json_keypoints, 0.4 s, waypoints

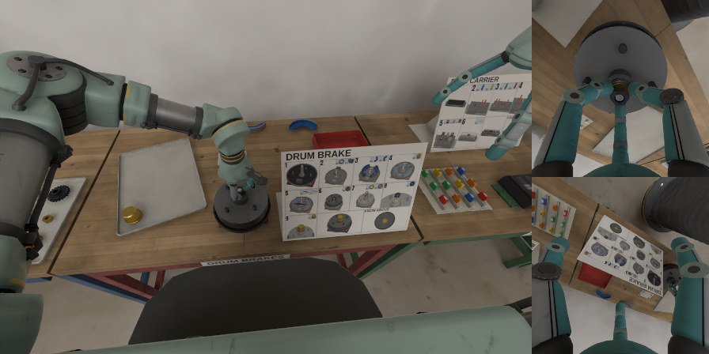R 363 -407 458, 0 0 -100, 0 100 0, 142, tips 0 -82 147, 71 41 147, -71 41 147. L 473 39 146, 0 -1 -100, -98 18 -1, 26, tips 0 22 146, 18 -10 147, -19 -10 147. Base. Head -5 52. Camera 101 -9 681, 61 -5 -79, -9 -100 0
{"right": {"points": [362.7, -406.8, 577.7, 362.4, -487.6, 457.5, 362.7, -325.5, 457.8], "thumb": [0.0, -81.8, 146.7], "index": [70.7, 40.7, 146.7], "middle": [-70.7, 40.7, 146.7]}, "left": {"points": [471.9, 40.0, 266.3, 449.8, 43.4, 146.2, 495.2, 34.9, 146.5], "thumb": [0.0, 21.7, 146.2], "index": [17.6, -10.0, 146.8], "middle": [-18.6, -10.5, 146.6]}, "base": [0.0, 0.0, 0.000], "head": [-0.089, 0.906]}

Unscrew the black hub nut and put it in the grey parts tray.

{"right": {"points": [362.7, -406.7, 577.6, 362.5, -487.6, 457.5, 362.8, -325.5, 457.8]}, "left": {"points": [472.6, 40.4, 266.2, 459.5, 41.9, 146.2, 485.8, 37.1, 146.3], "thumb": [0.0, 16.3, 146.1], "index": [13.2, -8.3, 146.6], "middle": [-15.4, -8.7, 146.1]}, "base": [0.1, -0.2, 0.000]}
